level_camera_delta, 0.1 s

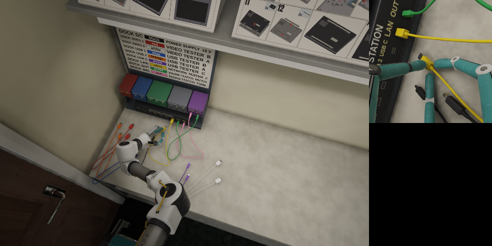R -125 1083 516, 47 61 63, -36 79 -49, 15, tips 0 -14 199, 13 6 199, -13 6 199. Base. Camera 1097, 1 88 47, 100 -1 0

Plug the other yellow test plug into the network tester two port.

R499504500500500500492t500504500i495499500m504499500 B500500500
